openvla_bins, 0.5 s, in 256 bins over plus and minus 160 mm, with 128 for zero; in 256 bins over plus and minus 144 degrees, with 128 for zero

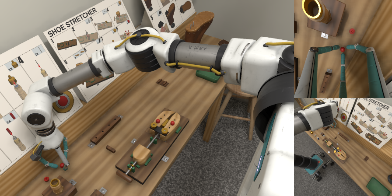R -313 244 924, 0 72 70, -72 -48 50, 28, tips 0 -20 199, 18 10 199, -18 10 199. Base. Camera 835, 0 -72 -69

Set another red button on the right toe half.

128 128 128 128 128 128 24 128 133 128 123 125 128 132 126 128 128 128 128
